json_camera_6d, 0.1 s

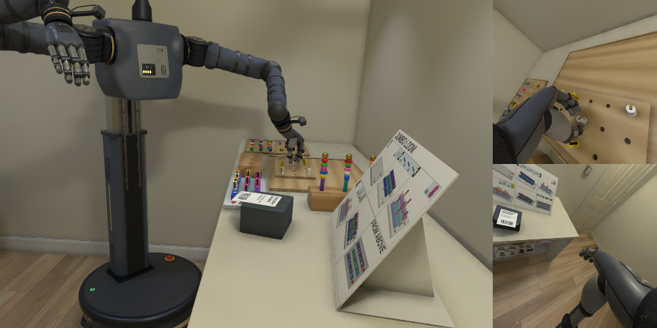R -397 -189 861, -4 96 26, 59 23 -78, 96, tips 15 -30 113, 21 123 113, 4 124 114, -13 124 110, -29 118 91. L 188 -19 1467, -5 97 26, -70 15 -70, 22, tips 15 -28 124, 24 -65 126, 7 -66 125, -10 -40 66, -21 -39 59. Base. Camera 410, 4 -96 -26
{"right": {"position": [-0.397, -0.189, 0.861], "rotation": [0.809, -0.118, 0.576, 0.586, 0.235, -0.776], "gripper": 0.096, "thumb": [0.015, -0.030, 0.113], "index": [0.021, 0.123, 0.113], "middle": [0.004, 0.124, 0.114], "ring": [-0.013, 0.124, 0.110], "little": [-0.029, 0.118, 0.091]}, "left": {"position": [0.188, -0.019, 1.467], "rotation": [0.714, 0.213, -0.667, -0.699, 0.150, -0.699], "gripper": 0.022, "thumb": [0.015, -0.028, 0.124], "index": [0.024, -0.065, 0.126], "middle": [0.007, -0.066, 0.125], "ring": [-0.010, -0.040, 0.066], "little": [-0.021, -0.039, 0.059]}, "base": [0.000, 0.000, 0.000]}

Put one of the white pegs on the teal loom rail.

{"right": {"position": [-0.398, -0.189, 0.861], "rotation": [0.809, -0.118, 0.576, 0.586, 0.235, -0.776], "gripper": 0.096, "thumb": [0.015, -0.030, 0.112], "index": [0.021, 0.123, 0.113], "middle": [0.004, 0.123, 0.114], "ring": [-0.013, 0.124, 0.111], "little": [-0.029, 0.120, 0.090]}, "left": {"position": [0.188, -0.011, 1.468], "rotation": [0.720, 0.208, -0.662, -0.693, 0.157, -0.703], "gripper": 0.022, "thumb": [0.015, -0.028, 0.124], "index": [0.024, -0.065, 0.126], "middle": [0.006, -0.066, 0.125], "ring": [-0.010, -0.040, 0.066], "little": [-0.021, -0.039, 0.059]}, "base": [0.000, 0.000, 0.000]}
